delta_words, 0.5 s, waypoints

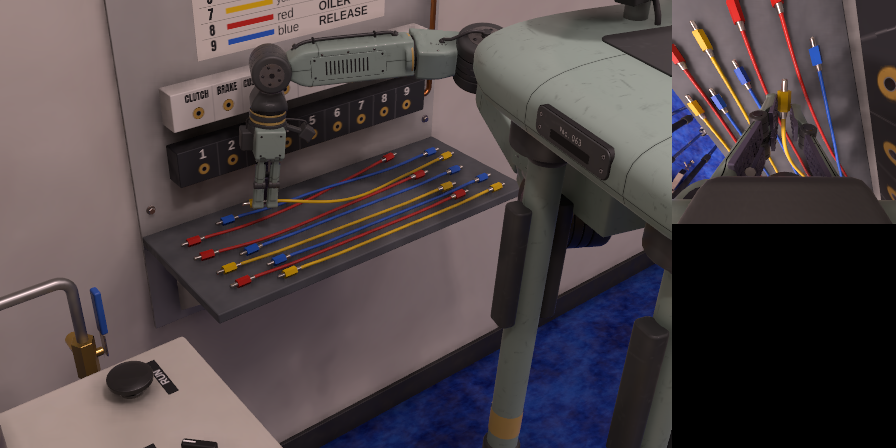R -137 759 1321, -9 100 -2, -24 0 97, 14. Base. Camera 1637, 0 53 85, 100 1 0

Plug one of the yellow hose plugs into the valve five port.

R right 50 up 25 away 19 cw 33 close 14
